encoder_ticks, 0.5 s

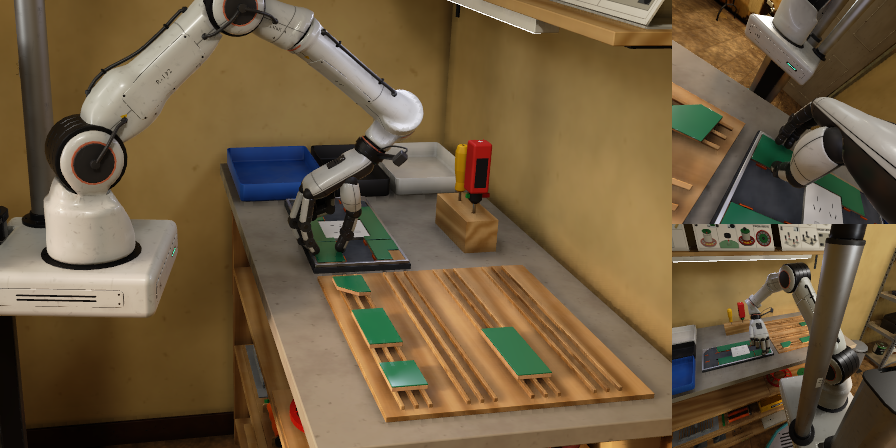R joints -25 41 88 -22 106 161, 477 224 41, -1 0 -100, -99 -12 1, 33, tips 20 40 177, 33 92 178, 9 97 178, -14 60 83, -31 58 75. Torso joints 554. Base. Camera 444 -1566 726, 3 94 -34, 100 -2 3
1759,2514,3044,1793,3257,3876,33,20,40,177,33,92,178,9,97,178,-14,60,83,-31,58,75,554,0,0,2048

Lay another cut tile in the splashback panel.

1760,2504,3045,1787,3269,3871,38,22,37,177,33,96,178,9,95,178,-14,57,93,-31,56,82,554,0,0,2048
